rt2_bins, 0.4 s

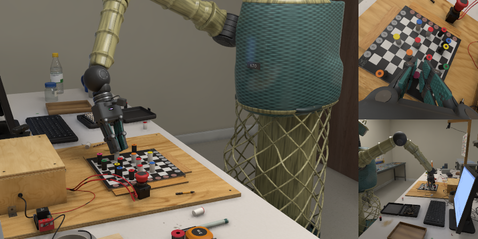R 855 -79 61, 7 49 -87, 99 -14 0, 16. Camera 1755 967 562, -72 -63 -29, -66 75 1

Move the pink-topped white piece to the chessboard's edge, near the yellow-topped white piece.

0 128 128 135 128 128 128 230
